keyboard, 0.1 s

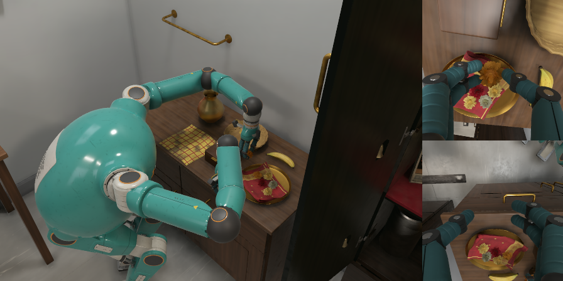R 46 1076 913, 0 100 0, -72 0 70, 52, tips 0 -35 145, 12 34 146, -12 34 147. L 146 1108 1163, -1 100 0, 64 0 77, 27, tips 0 22 145, 12 -22 146, -12 -23 146. Base. Camera 1213, 0 67 74, 100 1 0

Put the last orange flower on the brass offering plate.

L> d4 f4 s20 e4 x15
